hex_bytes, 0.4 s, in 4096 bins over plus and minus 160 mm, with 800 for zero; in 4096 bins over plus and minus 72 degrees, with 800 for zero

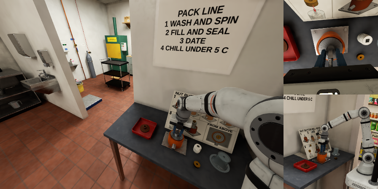R 223 505 389, 0 100 0, 89 0 -46, 27. Base. Camera 609, 0 51 86, 100 0 0

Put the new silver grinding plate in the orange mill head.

800803839800800800FF5800800800
